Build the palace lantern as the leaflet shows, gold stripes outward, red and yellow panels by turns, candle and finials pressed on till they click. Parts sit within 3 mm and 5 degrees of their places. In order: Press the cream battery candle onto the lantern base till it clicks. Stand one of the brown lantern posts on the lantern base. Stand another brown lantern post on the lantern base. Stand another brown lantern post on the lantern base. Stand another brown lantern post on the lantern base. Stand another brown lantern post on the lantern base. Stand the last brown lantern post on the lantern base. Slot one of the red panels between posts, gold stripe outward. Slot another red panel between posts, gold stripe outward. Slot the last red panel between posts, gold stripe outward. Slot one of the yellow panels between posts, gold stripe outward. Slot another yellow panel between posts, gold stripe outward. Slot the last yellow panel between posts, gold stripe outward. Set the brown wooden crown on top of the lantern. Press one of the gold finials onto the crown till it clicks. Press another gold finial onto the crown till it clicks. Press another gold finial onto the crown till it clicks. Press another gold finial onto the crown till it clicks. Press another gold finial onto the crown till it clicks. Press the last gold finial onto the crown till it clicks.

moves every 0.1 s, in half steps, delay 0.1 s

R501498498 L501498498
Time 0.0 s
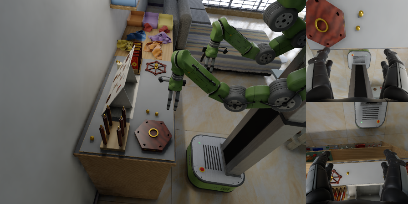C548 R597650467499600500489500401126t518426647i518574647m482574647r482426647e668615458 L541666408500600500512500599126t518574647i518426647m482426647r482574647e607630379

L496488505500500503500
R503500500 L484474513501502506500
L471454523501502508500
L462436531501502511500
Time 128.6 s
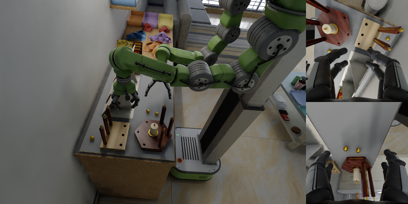C548 R523681429497590457600500493126t519426647i518574647m482574647r482426647e599637477 L479650380501600500402501478047t518531647i518469646m482469646r482531647e556602380

L429498502499528504500
L429498502500528503500
L429502502500528503500
L446524503500520503500
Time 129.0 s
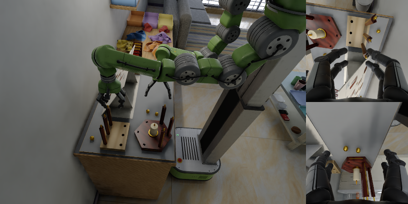C548 R523681429497590457600500493126t519426647i518574647m482574647r482426647e599637477 L464650380501600499400501499047t518531647i518469646m482469646r482531647e542595380

L468550502500512503500
L486564502
L494564501501502506500
L502556501
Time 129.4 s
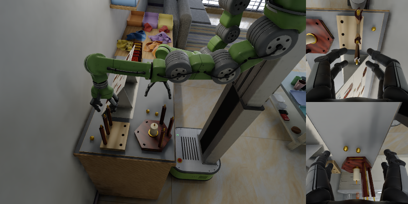C548 R523681429497590457600500493126t519426647i518574647m482574647r482426647e599637477 L457661380502600500400502507047t518531647i518469646m482469646r482531647e533593380

L503544502
L503522502
hold
L502500501
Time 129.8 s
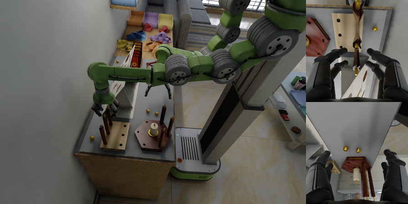C548 R523681429497590457600500493126t519426647i518574647m482574647r482426647e599637477 L457668380500600500400500507047t518531647i518469646m482469646r482531647e533596380

hold
hold
L506500502
L509502502
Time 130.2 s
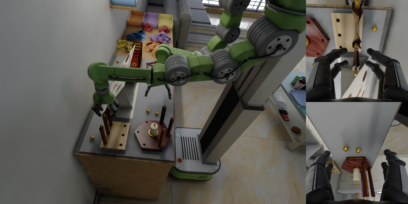C548 R523681429497590457600500493126t519426647i518574647m482574647r482426647e599637477 L456669380500600500400500507047t518531647i518469646m482469646r482531647e533597380

hold
hold
L502498501
hold
hold
